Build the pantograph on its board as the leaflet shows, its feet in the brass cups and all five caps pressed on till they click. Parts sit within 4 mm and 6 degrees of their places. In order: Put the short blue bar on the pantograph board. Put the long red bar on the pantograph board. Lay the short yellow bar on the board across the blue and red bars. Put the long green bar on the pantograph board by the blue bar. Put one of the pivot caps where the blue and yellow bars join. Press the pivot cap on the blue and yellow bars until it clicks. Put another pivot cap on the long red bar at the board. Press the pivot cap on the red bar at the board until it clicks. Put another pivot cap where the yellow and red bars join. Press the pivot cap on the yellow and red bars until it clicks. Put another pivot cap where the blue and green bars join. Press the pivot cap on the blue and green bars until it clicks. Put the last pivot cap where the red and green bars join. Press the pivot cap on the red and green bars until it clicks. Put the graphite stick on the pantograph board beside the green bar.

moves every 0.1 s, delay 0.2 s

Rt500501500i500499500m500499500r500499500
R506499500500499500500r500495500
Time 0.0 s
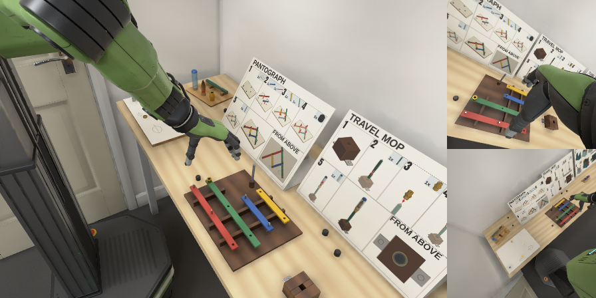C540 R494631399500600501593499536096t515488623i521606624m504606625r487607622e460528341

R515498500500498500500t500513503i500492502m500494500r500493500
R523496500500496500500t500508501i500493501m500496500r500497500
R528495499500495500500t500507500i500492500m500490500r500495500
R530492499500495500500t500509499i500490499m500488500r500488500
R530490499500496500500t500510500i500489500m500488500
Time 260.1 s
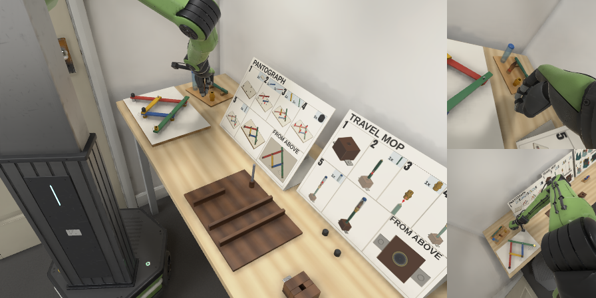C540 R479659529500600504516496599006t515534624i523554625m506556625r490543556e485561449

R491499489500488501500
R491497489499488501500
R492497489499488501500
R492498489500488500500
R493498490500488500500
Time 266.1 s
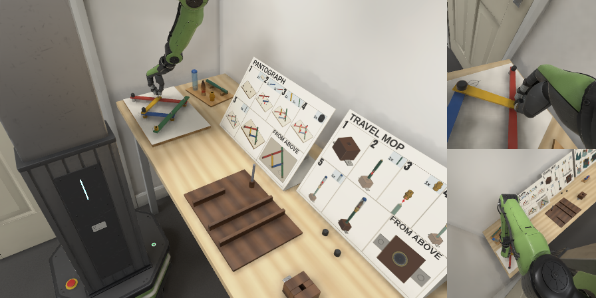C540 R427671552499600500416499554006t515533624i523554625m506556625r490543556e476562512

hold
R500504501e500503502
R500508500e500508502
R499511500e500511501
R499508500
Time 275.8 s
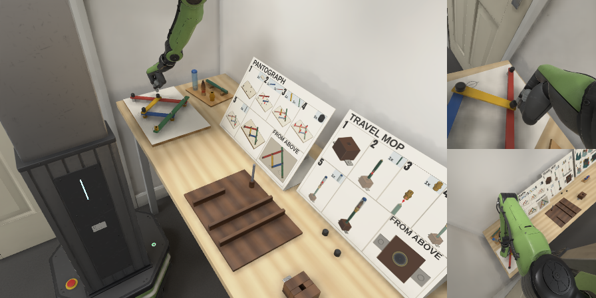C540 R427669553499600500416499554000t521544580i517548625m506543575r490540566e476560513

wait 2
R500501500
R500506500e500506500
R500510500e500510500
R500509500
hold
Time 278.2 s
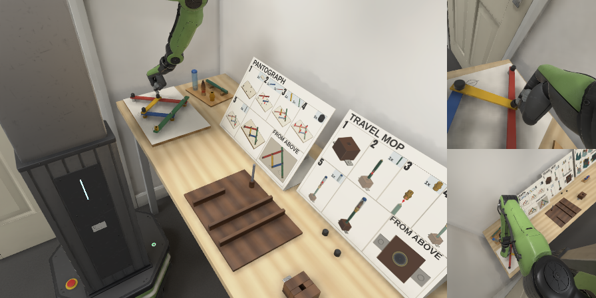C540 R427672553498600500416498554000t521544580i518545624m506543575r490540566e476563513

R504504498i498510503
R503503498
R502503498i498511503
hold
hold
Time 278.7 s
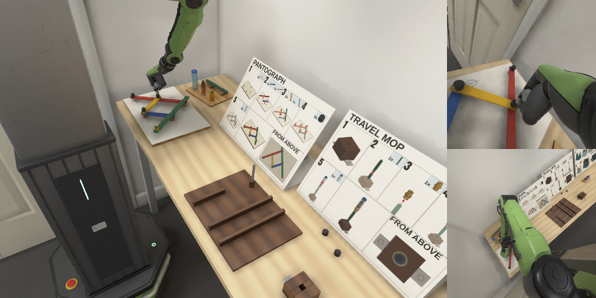C540 R427672553499600500416499554000t521544580i518545623m506543575r490540566e476563513

Ri498512504
Ri498513504
R503501497
R503496498e501494497
R502490499i498514504e500489498
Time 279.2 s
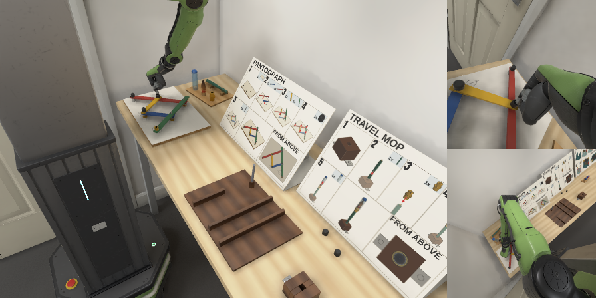C540 R427672553499600500416499554000t521544580i518546624m506543575r490540566e476563513

R500488499i499505501e500488499
R499492499i501495499
Ri501495499
R500500500i501495499
Ri500496499
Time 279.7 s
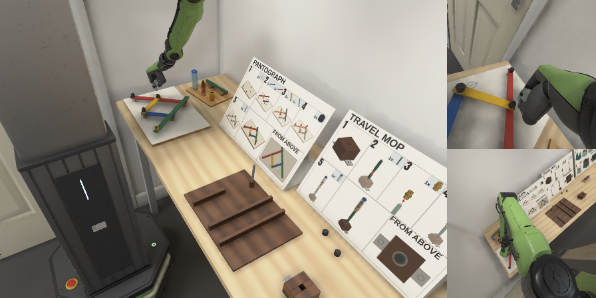C540 R427668552499600500416499554000t521544580i517552626m506543575r490540566e476559513

Ri500496499
hold
Rt500500507i500506502m500500503
Rt498493527i500522504m499501517
Rt496470542i503542503m499519540
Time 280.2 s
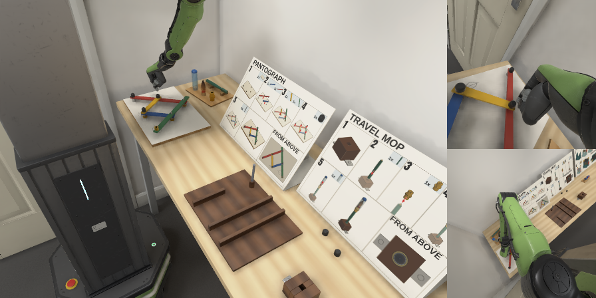C540 R427668552499600500416499554000t521544582i517550625m506543575r490540566e476559513

Rt495452534i505542499m500550544
Rt496453514i506532496m501559529
Rt498474500i504516496m501542509
Rt499489497i502510497m501518500
hold
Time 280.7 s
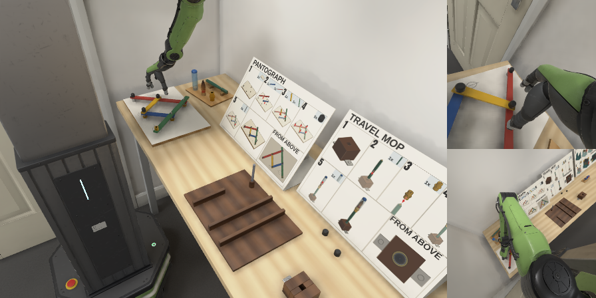C540 R427668552499600500416499554094t515492624i523601626m506601626r490540566e476559513

Rt500497499
hold
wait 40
Rt500508502i500495501m500495500
Ri500495501
R499500499i501498500m500495500
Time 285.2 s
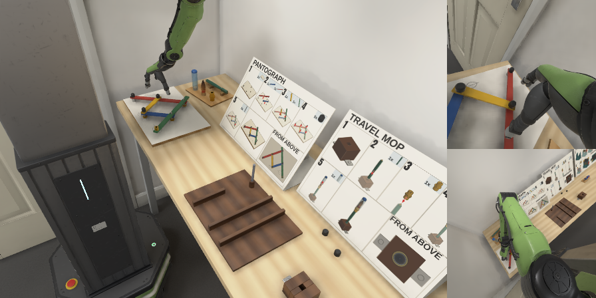C540 R427668552499600500416499554096t515488623i523603625m506606625r490540566e476559513

Rm500496500
Ri501504498
Ri500504498m500499500
Rt500503500i500507498m500499500
Rt500510501i500504499m500496500r500500498
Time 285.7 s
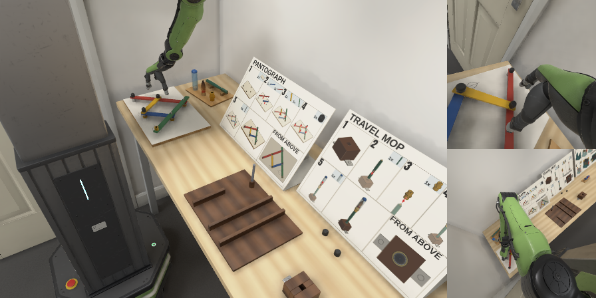C540 R427668552499600500416499554086t515495625i524595627m506598625r490540566e476559512

Rt500504500i500500498m500495500r499500500
R499499499t500502500i500495499m500495500r500500501
Rt500505499i500494498m500491500r500500501
R499499499t500509499i500491499m500488500
R499500500t500509500i500489500m500488500
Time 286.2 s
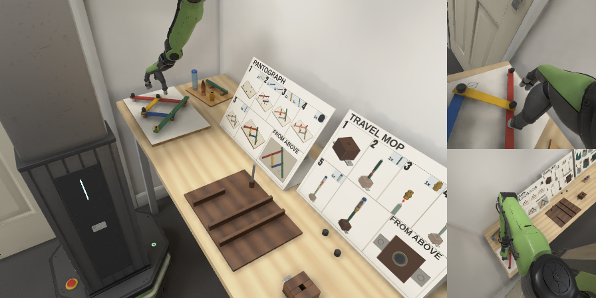C540 R427668552499600500416499554074t515503625i523592626m506591625r490540566e476559513

R499500500t500511500i500487500m500488500
R499500499t500511500i500488500m500488500
Rt500509500i500488500m500495500
Rt500508500i500495500m500495500
Rt500503500i500496500
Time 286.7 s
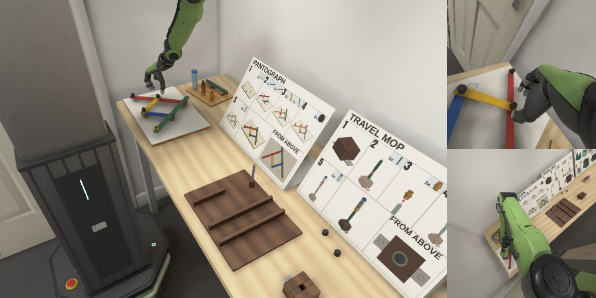C540 R426668552499600500416499554039t515519625i523573625m506572626r490540566e476559512

Rt500503500m500497500
Rt500506498i500495499m500496498r500500499
Rt500501500i500499500m500499500r500500499
Rt499500500r500500501
Rt500498501r500500501
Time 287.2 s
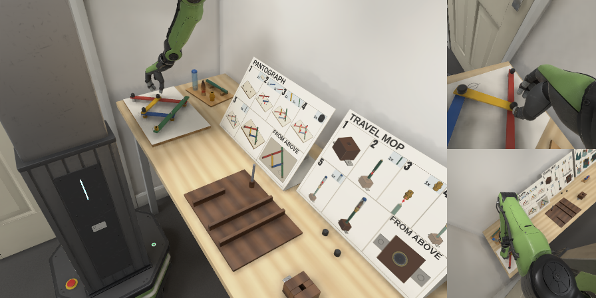C540 R426668552499600500416499554029t515525624i523569625m506569625r490540566e476559512

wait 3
R499502500
R499509500e500509500
R500516500e500516500
R500518500e500518500
R500514500e500514500
hold
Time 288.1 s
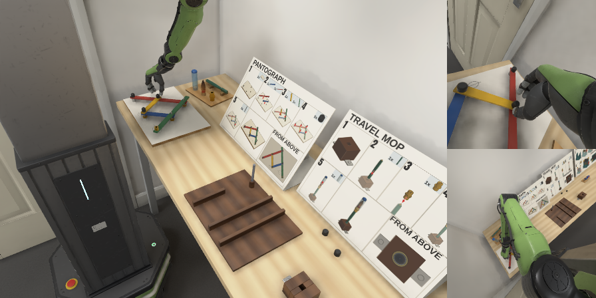C540 R426673552499600500416499554029t515524625i523569625m506569625r490540566e476564512

hold
hold
hold
hold
Rt500506500i500495500m500495500
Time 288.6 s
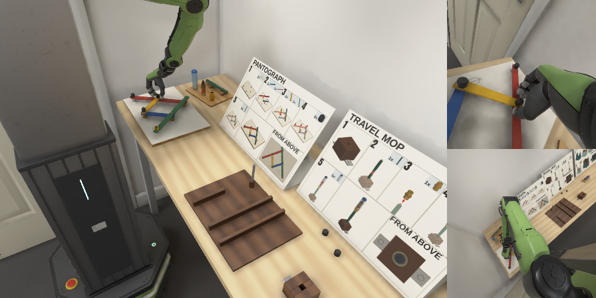C540 R426675552499600500416499554029t515524625i523569625m506569625r490540566e476566512

hold
Rt500506500i500495500m500494500
Rt500505500i500495500m500494500
Rt500505500i500495500m500494500
Rt500505500i500494500m500494500
Rt500500499i500494500m500499500
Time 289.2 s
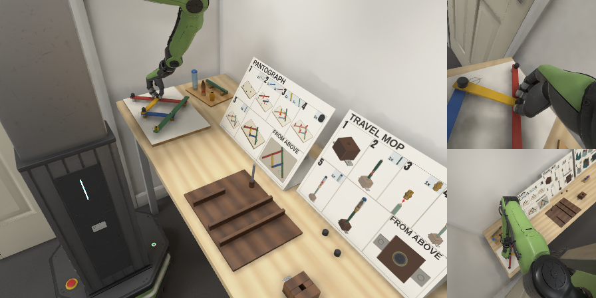C540 R426675552499600500416499554014t515532625i523561626m506561626r490540566e476566512

Ri500494500m500500499
Rt500504499i500499499m500497498
Rt500511498i500498499m500494498r500500499
Rt501514497i499497498m500493498r500500497
Rt501512497
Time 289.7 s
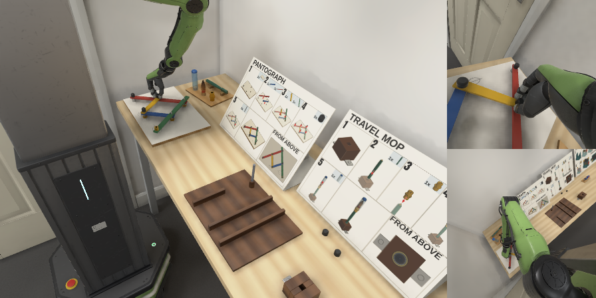C540 R426675552499600500416499554011t515532625i524556626m506559626r490540566e476566512

Rr500500497
Rm499492497r500500497
Rt501512497i499496499r500500497
Rt501513496m499492496r500500497
Rt502514496m499491496r500501497
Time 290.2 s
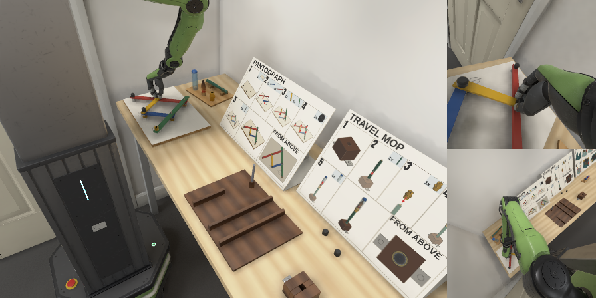C540 R426675552499600500416499554009t515534625i523556625m506559626r490540562e476566512

Rt502515495i499495498r500501497
R500499500m500490495
R500498500r500501498
hold
hold
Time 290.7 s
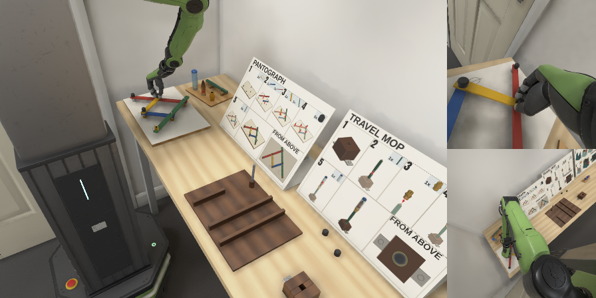C540 R426675552499600500416499554008t515534625i523555625m507559626r490541557e476566512

hold
hold
R499501500
hold
R500501500
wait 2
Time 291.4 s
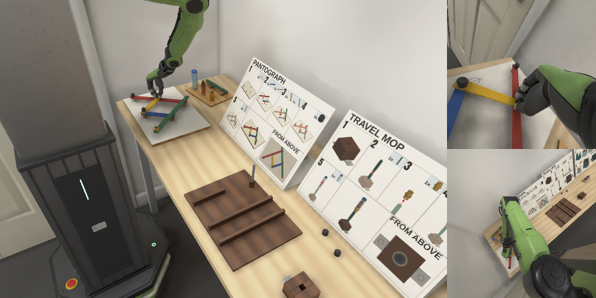C540 R426675552499600500416499554008t515534625i523555625m507559626r490542556e476566512

Rt501512496i499497499m499491496r500501500
Rt501505499i500499500m499496499
Rt500499500i500501500m500501500r500499500
Rt500498500i500502500m500502500r500499500
Rt500497500i500503500m501504500
Rt500496500i500504500m500504500
Rt500491500i500511500m500509500r500499504
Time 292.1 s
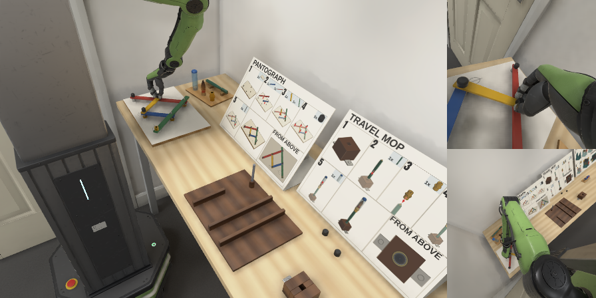C540 R426675552499600500416499554013t515532625i523558625m507561626r490542556e476566512

Ri500511500m499508499r500499505
Rr500499506
Rt500499499m500501499r500499505
Rr500500504
Rr500500503
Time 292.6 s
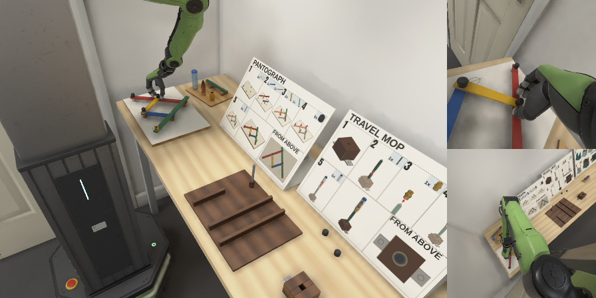C540 R426675552499600500416499554032t515523625i524570625m506571625r490541562e476566512

hold
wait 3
R499499500
R499494500e500494501
R500486500e500486501
R500478500e500478503
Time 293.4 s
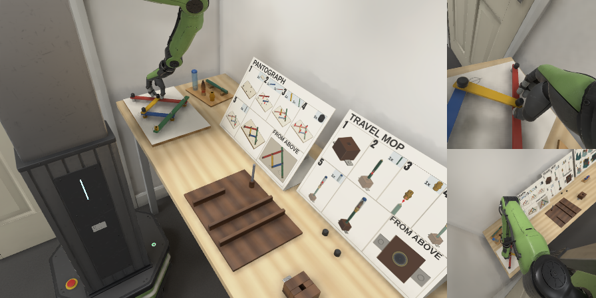C540 R426675552499600500416499554032t515523624i524570625m507570625r490540566e476565512

R500472499e499473506
R500472499e499473506
R501473499e499475504
R501474499e500477502
R501474499e500477501
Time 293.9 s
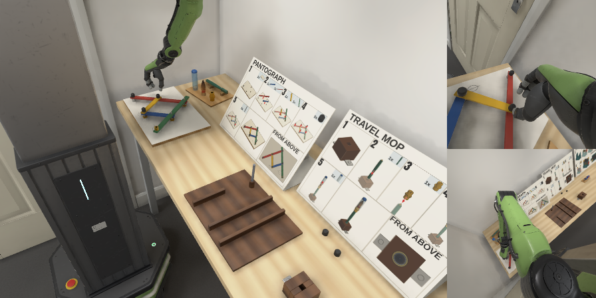C540 R426663552499600499416500554032t515523624i524570625m507570625r490540566e476552514

R501476499e500479498
R501481499e501484493
R501490499
hold
hold
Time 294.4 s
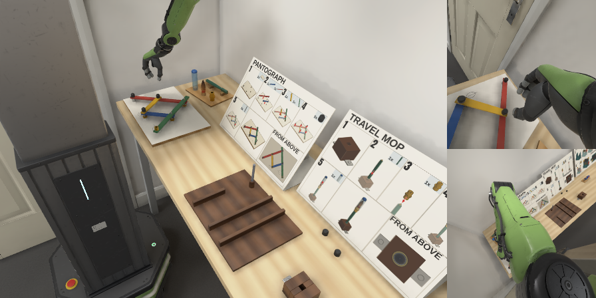C540 R426652552499600500416499554032t515523624i524570625m507570625r490540566e476542512

hold
hold
hold
B495500501
B485500502
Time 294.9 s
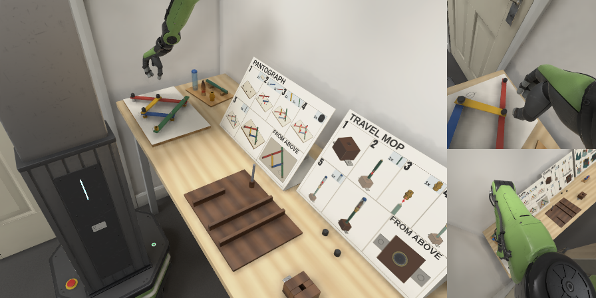C540 R426652552499600500416499554032t515523624i524570625m507570625r490540566e476543512

B473500503
B461500503
B451500504
B443500505
B438500506
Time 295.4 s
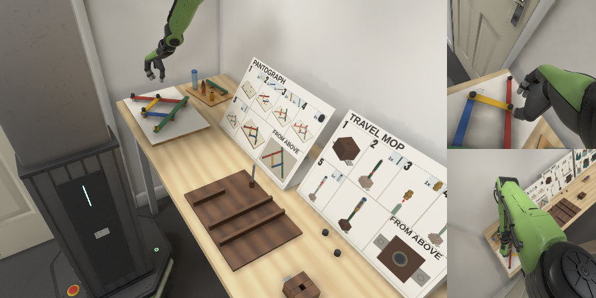C540 R432652541499600500416500553032t515523624i524570625m507570625r490540566e484543500

B435500506
B436500506
B438499506
B443499506
B450500504
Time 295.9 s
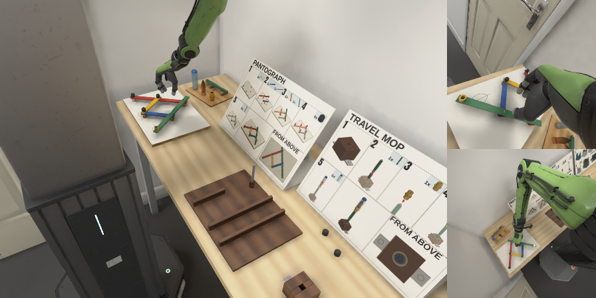C540 R449652514499600500414499552032t515523624i524570625m507570625r490540566e501543473

B461500502
B472500502
B484500502
B495500499
B500500493
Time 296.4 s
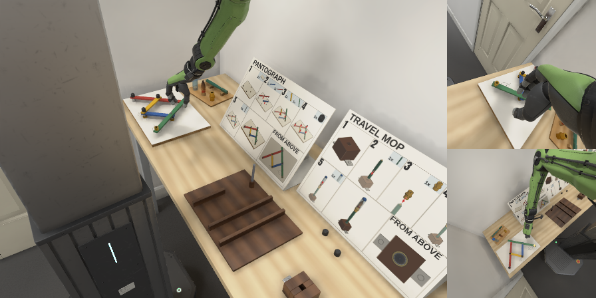C540 R460652496499600500414499551032t515523624i524570625m507570625r490540566e511543458

B501500483
B500500474
B500500465
B500500457
B500500449
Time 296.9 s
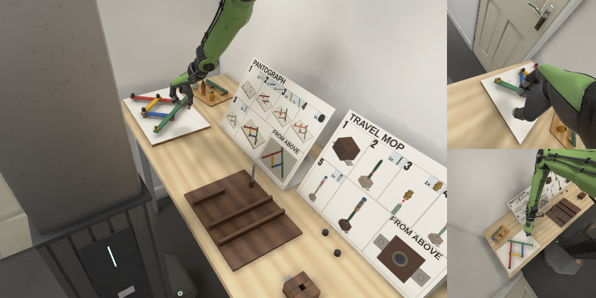C540 R465652493499600500417499555032t515523624i524570625m507570625r490540566e515543451

R500500500 B500500443
B500500437
B500500431
B500500426
B500500423
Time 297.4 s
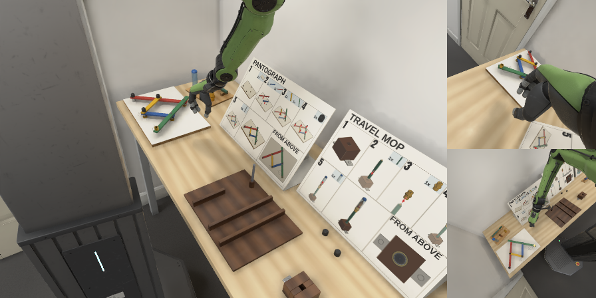C540 R484652479499600500430499571032t515523624i524570625m507570625r490540566e525543426

B500500421
B500500418
B500500417
B500500418
B500500418
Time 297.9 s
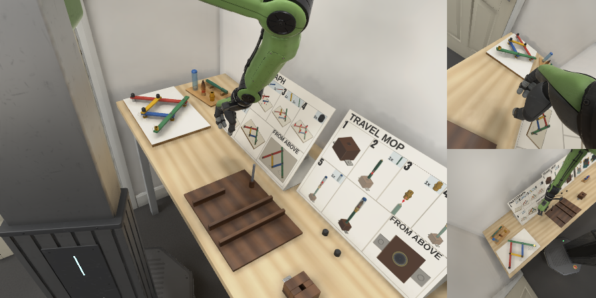C540 R506652452499600500454499589032t515523624i524570625m507570625r490540566e529543390

B500500421
B500500423
B500500428
B500500432
B500500438
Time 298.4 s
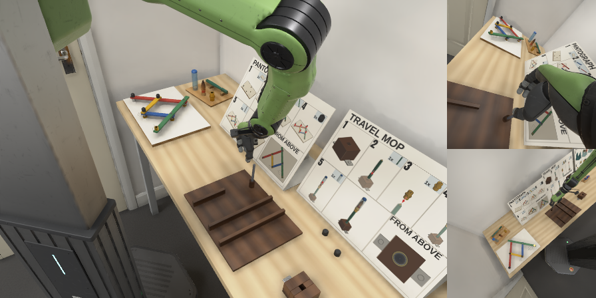C540 R518652421499600501482499598032t515523624i524570625m507570625r490540566e523543355

B500500445
B500500453
B500500461
B500500468
B500500477
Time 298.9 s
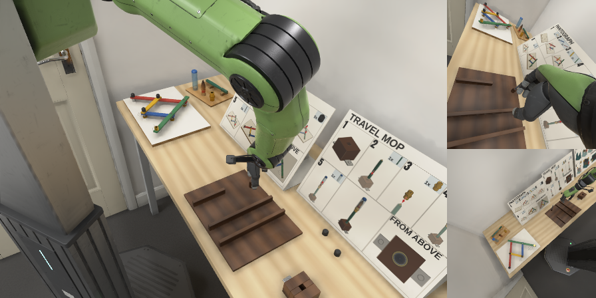C540 R521652397499600501503499600032t515523624i524570625m507570625r490540566e513543333

R500499501 B500500486
hold
hold
hold
hold
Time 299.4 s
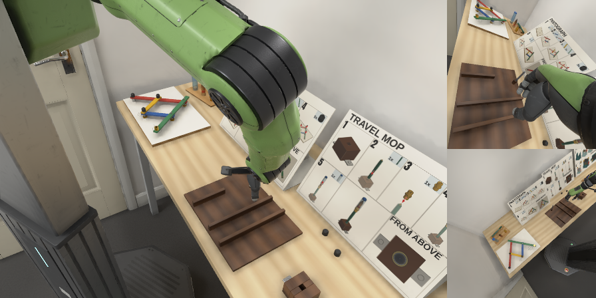C540 R521652390499600501509499600032t515523624i524570625m507570625r490540566e510543328

hold
R507499498500498500500
R515498496500496500500
R519497495501495500500
R521497494501495499500
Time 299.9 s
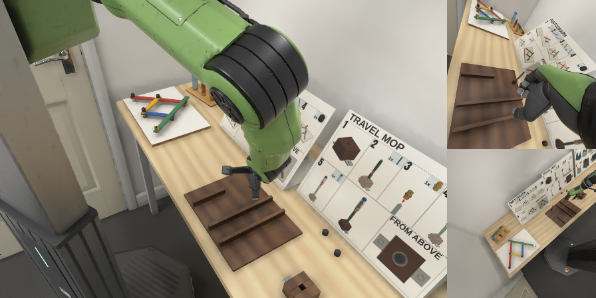C540 R523652390499600501507499600032t515523624i524570625m507570625r490540566e512541330

R523495494500495499500
R525492493500494500500
R526491493500494500500
R528489494500494500500
R528487494500493500500
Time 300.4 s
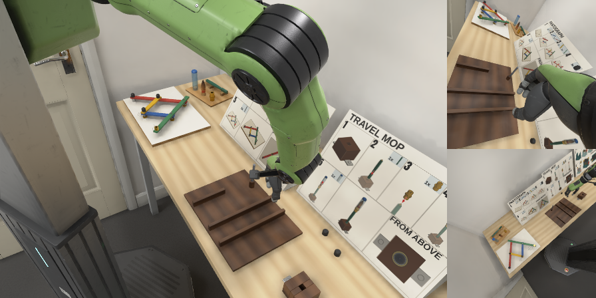C540 R536649387500600502496498600032t515523624i524570625m507570625r490540566e518537335

R528485494500493500500
R527484496500493499500
R525483497500494499500
R524482497500494500500
R524481497499494500500
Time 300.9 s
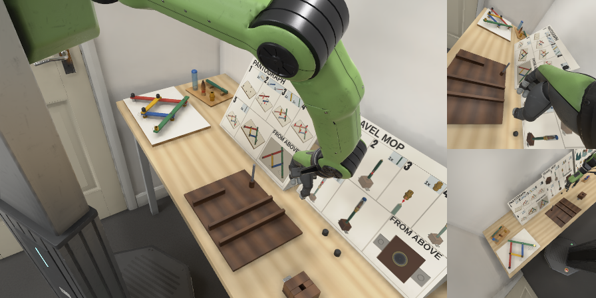C540 R550641384500600502484498599032t515523624i524570625m507570625r490540566e524532342

R523481498499494500500
R522480498500494501500
R520480499500494501500
R517480500499494500500
R515480501499495500500
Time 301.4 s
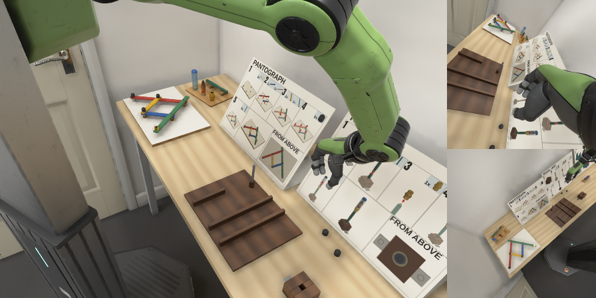C540 R563631383499600501473498596032t515523624i524570625m507570625r490540566e528528349

R514481501500496500500
R513483502500496500500
R511485502499496500500
R507491502
hold
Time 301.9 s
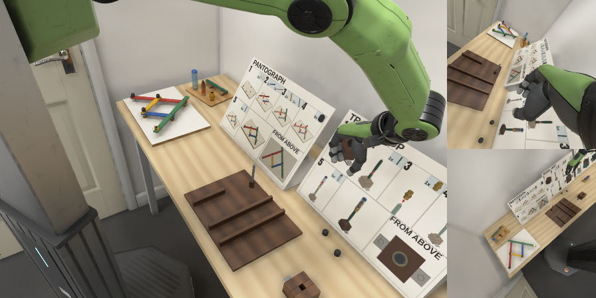C540 R570621383499600500464499593032t515523624i524570625m507570625r490540566e531524355

R500499500
hold
R499500500
R499503500e500504499
R500507500e500508499
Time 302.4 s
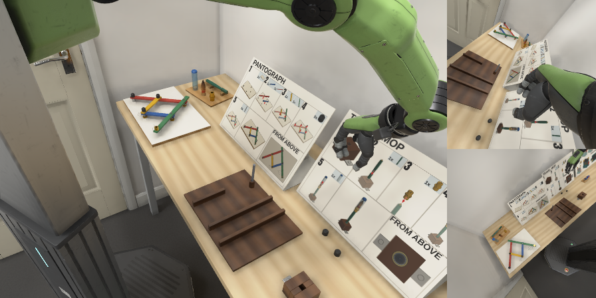C540 R572619383499600500463500593032t515523624i524570625m507570625r490540566e531524355

R500512500e500513500
R500517500e500517500
R500521501e500520500
R500525501e500522499
R501527500e499523499
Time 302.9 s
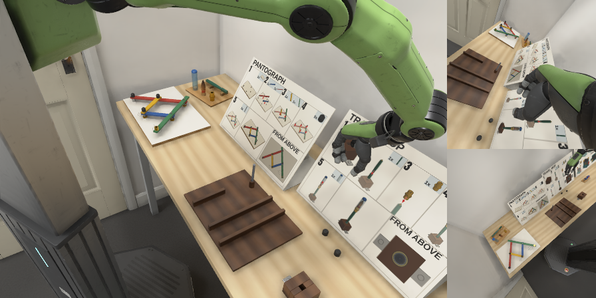C540 R571625383499600500463500593032t515523624i524570625m507570625r490540566e531531355

R501526500e499523499
R501524500e500522499
R501524500e500522499
R501523500e500522499
R501523501e500522500
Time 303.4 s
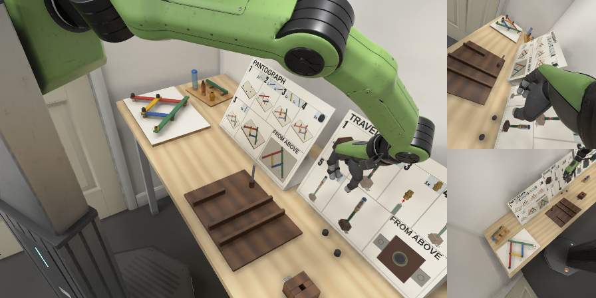C540 R571639383500600499464500593032t515523624i524570625m507570625r490540566e531544355

R501523501e500522500
R501524501e500523499
R501524500e500522499
R501523500e500522499
R501524500e500522499
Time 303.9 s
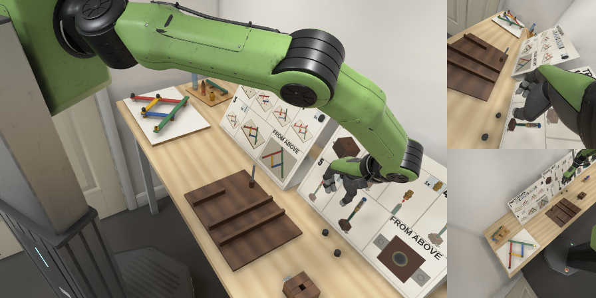C540 R571651384500600499464501593032t515523624i524570625m507570625r490540566e531556355

R501523500e500522499
R501523500e500522499
R501523500e500522499
R501524501e500522499
R501523501e500522500
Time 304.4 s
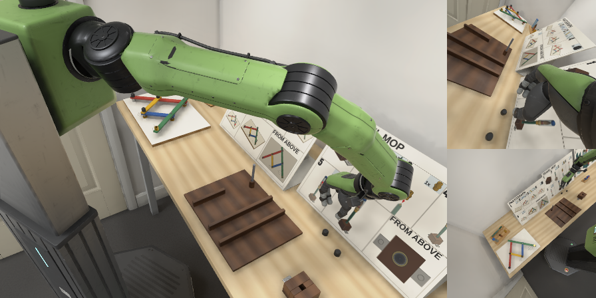C540 R571664383500600499464500593032t515523624i524570625m507570625r490540566e531569355

R501522500e500522500
R500519500e500522500
R500515500e500518500
R500509500e500512500
hold
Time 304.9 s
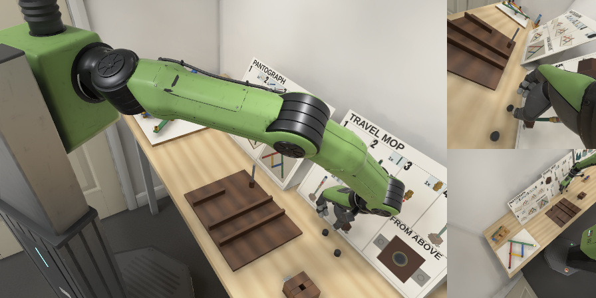C540 R571675383499600500463500593032t515523624i524570625m507570625r490540566e531580355

hold
R499500501
hold
hold
R500501500
